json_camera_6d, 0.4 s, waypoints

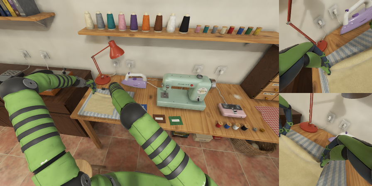R -209 14 992, -14 60 79, 2 -79 61, 0, tips 15 28 147, 23 39 143, 6 41 143. L -409 -15 1022, 4 65 76, -20 75 -63, 0, tips 14 -26 147, 22 -40 143, 6 -40 143. Camera 787, 0 -72 -70
{"right": {"position": [-0.209, 0.014, 0.992], "rotation": [-0.990, -0.103, -0.099, 0.022, -0.793, 0.608], "gripper": 0.000, "thumb": [0.015, 0.028, 0.147], "index": [0.023, 0.039, 0.143], "middle": [0.006, 0.041, 0.143]}, "left": {"position": [-0.409, -0.015, 1.022], "rotation": [0.978, 0.128, -0.163, -0.203, 0.752, -0.628], "gripper": 0.000, "thumb": [0.014, -0.026, 0.147], "index": [0.022, -0.040, 0.143], "middle": [0.006, -0.040, 0.143]}}

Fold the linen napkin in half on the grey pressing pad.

{"right": {"position": [-0.215, 0.026, 0.961], "rotation": [-0.991, -0.038, -0.131, -0.033, -0.865, 0.500], "gripper": 0.000, "thumb": [0.016, 0.045, 0.146], "index": [0.019, 0.029, 0.138], "middle": [0.006, 0.037, 0.141]}, "left": {"position": [-0.415, -0.003, 0.991], "rotation": [0.978, 0.127, -0.164, -0.196, 0.831, -0.520], "gripper": 0.000, "thumb": [0.015, -0.044, 0.146], "index": [0.020, -0.031, 0.139], "middle": [0.006, -0.035, 0.141]}}
